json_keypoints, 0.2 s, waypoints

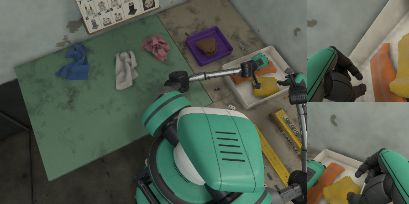R 602 38 1075, 14 50 -86, 99 -12 9, 18, tips 15 23 124, 15 70 126, 7 44 74, -10 40 66, -21 39 59. L 702 199 893, 40 26 -88, -91 23 -35, 1, tips 15 -36 124, 16 -59 126, 6 -44 74, -9 -40 66, -21 -39 59. Base. Camera -185 -25 2042, 23 31 -92, 80 -60 0
{"right": {"points": [584.8, -21.5, 1177.6, 582.9, 40.6, 1073.2, 620.8, 35.8, 1076.7], "thumb": [14.8, 23.4, 124.4], "index": [15.4, 69.9, 125.6], "middle": [6.6, 43.6, 74.2], "ring": [-9.7, 40.2, 65.9], "little": [-21.4, 38.9, 59.5]}, "left": {"points": [653.8, 168.2, 998.6, 692.7, 201.7, 889.7, 711.4, 197.0, 896.9], "thumb": [14.7, -35.6, 124.1], "index": [15.7, -58.7, 125.5], "middle": [6.3, -43.6, 74.3], "ring": [-9.4, -40.4, 65.9], "little": [-21.2, -39.2, 59.4]}, "base": [0.0, 0.0, 0.000]}

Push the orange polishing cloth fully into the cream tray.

{"right": {"points": [584.8, -21.8, 1177.5, 582.7, 40.4, 1073.1, 620.9, 35.6, 1076.6], "thumb": [15.0, 23.7, 124.4], "index": [15.3, 69.8, 125.6], "middle": [6.6, 43.1, 73.7], "ring": [-9.8, 40.3, 65.5], "little": [-21.3, 38.8, 59.5]}, "left": {"points": [662.6, 158.8, 983.0, 701.0, 195.9, 875.0, 719.8, 191.6, 882.2], "thumb": [14.7, -35.7, 124.1], "index": [15.7, -58.9, 125.6], "middle": [6.3, -43.6, 74.4], "little": [-21.0, -39.2, 59.6]}, "base": [-0.1, 0.0, 0.000]}
